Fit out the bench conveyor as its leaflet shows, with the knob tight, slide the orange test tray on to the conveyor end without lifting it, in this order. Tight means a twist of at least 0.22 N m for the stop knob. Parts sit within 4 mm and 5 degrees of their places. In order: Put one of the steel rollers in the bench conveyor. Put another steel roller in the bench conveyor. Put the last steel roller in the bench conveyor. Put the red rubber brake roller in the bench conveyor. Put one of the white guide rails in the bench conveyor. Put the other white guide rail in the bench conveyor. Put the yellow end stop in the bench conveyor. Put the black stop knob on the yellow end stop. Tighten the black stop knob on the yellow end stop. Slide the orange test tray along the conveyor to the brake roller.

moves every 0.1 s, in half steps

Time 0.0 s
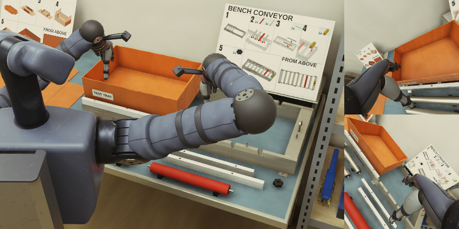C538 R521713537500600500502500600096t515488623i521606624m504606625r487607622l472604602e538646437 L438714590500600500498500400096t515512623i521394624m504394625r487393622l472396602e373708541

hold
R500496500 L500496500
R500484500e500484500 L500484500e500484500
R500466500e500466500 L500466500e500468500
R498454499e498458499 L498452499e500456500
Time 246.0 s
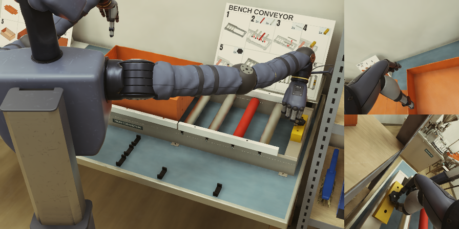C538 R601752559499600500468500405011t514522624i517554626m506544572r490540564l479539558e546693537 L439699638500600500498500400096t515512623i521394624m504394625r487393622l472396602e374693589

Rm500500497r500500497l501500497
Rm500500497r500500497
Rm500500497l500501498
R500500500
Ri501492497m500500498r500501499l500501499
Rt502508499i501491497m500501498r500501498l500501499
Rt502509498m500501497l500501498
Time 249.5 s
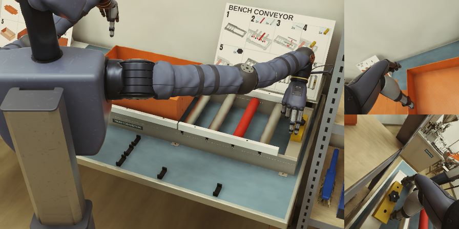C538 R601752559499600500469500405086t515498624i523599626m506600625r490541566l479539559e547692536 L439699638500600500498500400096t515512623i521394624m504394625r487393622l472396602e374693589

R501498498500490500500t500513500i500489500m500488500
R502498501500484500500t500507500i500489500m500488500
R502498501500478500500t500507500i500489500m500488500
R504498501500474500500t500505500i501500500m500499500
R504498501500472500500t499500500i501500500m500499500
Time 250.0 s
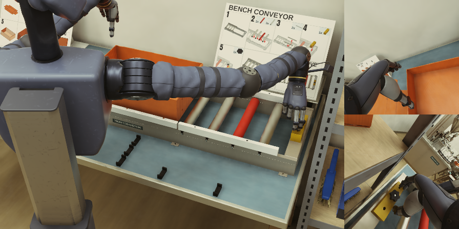C538 R602752559499600499486499401056t515512624i524583626m506583625r490541566l479539560e549692530 L439699638500600500498500400096t515512623i521394624m504394625r487393622l472396602e374693589

R504498501500468500500t500501500i500499500m500498500
R504498501501468498500t500506499i499494499m500494499r500500498l500501498
R506498502501468498500t500502500i500496500m500497500r500499500l500501500
R506498502500468500500
R504498501500468500500r500500501l500500501
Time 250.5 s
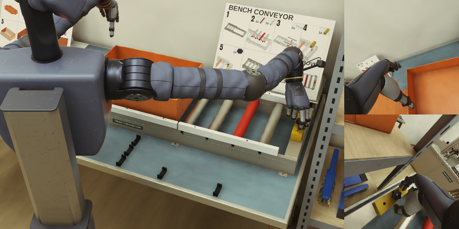C538 R603752560500600500516499401051t515514624i524580625m506580625r490540566l479540559e551689523 L439699638500600500498500400096t515512623i521394624m504394625r487393622l472396602e374693589

R503498500500466500500
R503498500500466500500
R503498500502468501500
R503500500502468501500
R502500501500468500500
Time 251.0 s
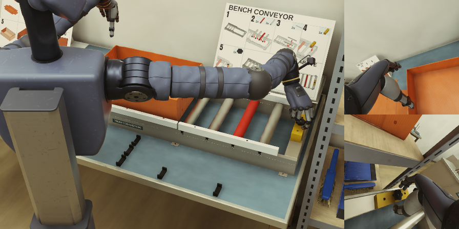C538 R604752560500600500546500411052t515514624i524580626m506581625r490540566l479540560e553682515 L439699638500600500498500400096t515512623i521394624m504394625r487393622l472396602e374693589

R500500500500468500500
R500500500500466500500
R503500500500466500500
R502500501500468500500
R500500500500468500500
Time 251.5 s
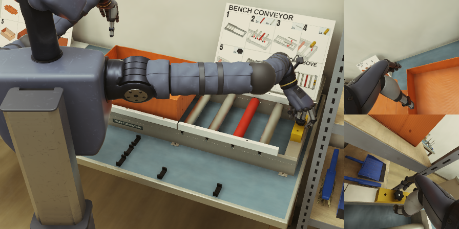C538 R605752560500600500572500430051t515514624i524580626m506581625r490540566l479540560e554673510 L439699638500600500498500400096t515512623i521394624m504394625r487393622l472396602e374693589

R500500500500468500500
R501500498500468500500
R502500501502470501500
R502500501502472501500
R500500500500476500500
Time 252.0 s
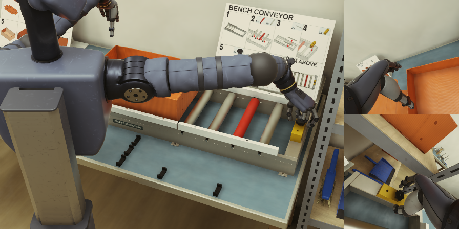C538 R605752560500600500589500454051t515514624i524580626m506581625r490540566l479540560e554665507 L439699638500600500498500400096t515512623i521394624m504394625r487393622l472396602e374693589

R501500498500480500500
R501500498501484498500
R500500500501488498500
R500498500500492500500
R500500500500494500500
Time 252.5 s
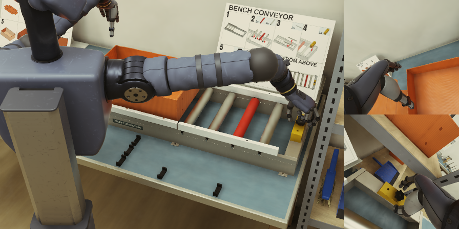C538 R605753560500600500594500467051t515514624i524580626m506581625r490540566l479540560e553661506 L439699638500600500498500400096t515512623i521394624m504394625r487393622l472396602e374693589

hold
hold
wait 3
R501500498t500505500i500495500m500495500
hold
Rt500505500i500495500m500495500
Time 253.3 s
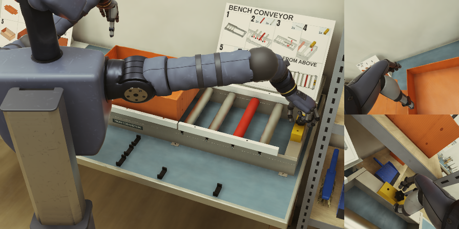C538 R606753560500600500595500468043t515518624i524576626m506576625r490540566l479540560e553661506 L439699638500600500498500400096t515512623i521394624m504394625r487393622l472396602e374693589

R500500500t500504500i500494500m500495500
Rt500504500i500494500m500495500
Rt500504500i500494500m500495500
Rt500504500i500494500m500495500
Rt500504500i500494500m500495500
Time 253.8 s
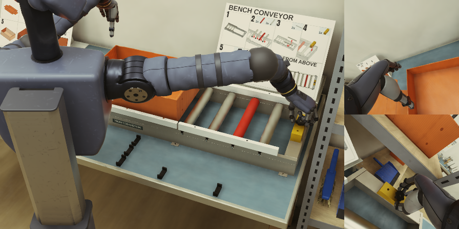C538 R606753560501600500595500468030t515523624i524568626m506569626r490540566l479540560e553661506 L439699638500600500498500400096t515512623i521394624m504394625r487393622l472396602e374693589

Rt500504500i500499500m500495500
Rt500501499i499497499m500499499
Rt501517496i498489497m500492497r500500498l500500499
Rt503531489i497482494m499486493r500500497l500500497
Rt503531489i497481494m499485494r500500497
Rt503531489m499485494r500500497l501500497
Ri498481494r500500497
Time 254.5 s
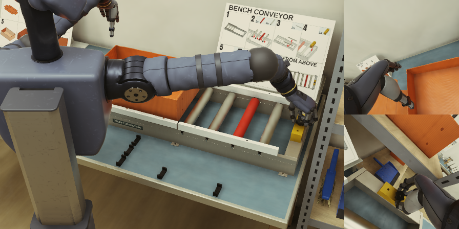C538 R606753560500600500595500468025t515526624i524566626m506566625r490540563l479540557e553661506 L439699638500600500498500400096t515512623i521394624m504394625r487393622l472396602e374693589

Rr500500497l501501498
R500498500500502500500t503531488r500500497l500500498
R500498500500506500500t503533487i496481493m500485494l500500498
R500498500500506500500t504537484i496479492m500483493r500501497l500500498
R500498500500506500500l500501498
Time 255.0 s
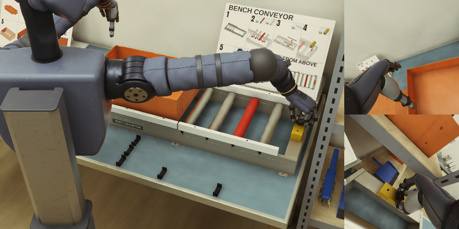C538 R606753560500600500594500465024t515526624i525565626m506566625r490540559l479540553e553662506 L439699638500600500498500400096t515512623i521394624m504394625r487393622l472396602e374693589

R500498500500506500500t504531488i497482494m500486494l500501498
R500498500500508500500r499501499
R500498500500508500500m499485494l500501499
R500500500500506500500
R498500499500506500500r500501499
